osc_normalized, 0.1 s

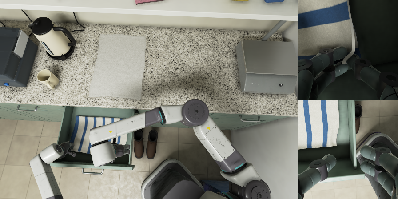R 518 16 994, 0 -15 -99, -70 -70 10, 32, tips 0 -25 145, 12 24 147, -12 24 147. L 763 282 766, 15 1 -99, -42 91 -6, 0, tips 0 6 147, 12 -10 148, -12 -7 148. Camera 414 -78 1854, 22 -21 -95, -67 -74 1

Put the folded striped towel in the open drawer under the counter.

[0.000, 0.000, 0.000, 0.000, 0.000, 0.000, 0.49, 0.000, 0.000, 0.000, 0.000, 0.000, 0.000, 0.000, 0.000, 0.000, 0.004, -0.002, -0.018, 0.011, 0.007, -0.001, 0.99, 0.000, 0.000, 0.000, 0.000, 0.000, 0.000, 0.000, 0.000, 0.000]
